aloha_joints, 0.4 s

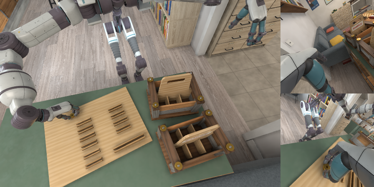R joints 118 73 -91 84 125 -89 -104, 643 -506 770, 0 0 -100, -38 93 0, 19, tips 21 37 153, 35 76 155, 9 76 154. L joints 83 72 -13 110 72 -93 24, 679 498 1046, 0 1 -100, -100 -1 0, 119, tips 21 14 152, 30 -130 154, 6 -130 154. Torso joints 281. Camera 1088 -155 1523, -49 11 -86, 34 94 -7
[1.442, 1.254, -0.234, 1.928, 1.249, -1.626, 0.413, 1.00, 0.021, 0.014, 0.152, 0.030, -0.130, 0.154, 0.006, -0.130, 0.154, 2.059, 1.270, -1.591, 1.471, 2.176, -1.557, -1.809, 0.16, 0.021, 0.037, 0.153, 0.035, 0.076, 0.155, 0.009, 0.076, 0.154, 0.281]

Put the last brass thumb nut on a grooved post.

[1.454, 1.251, -0.235, 1.927, 1.250, -1.634, 0.412, 1.00, 0.021, 0.014, 0.152, 0.030, -0.130, 0.154, 0.006, -0.130, 0.154, 2.149, 1.281, -1.623, 1.487, 2.197, -1.598, -1.776, 0.03, 0.025, 0.071, 0.140, 0.031, 0.058, 0.148, 0.008, 0.061, 0.147, 0.278]
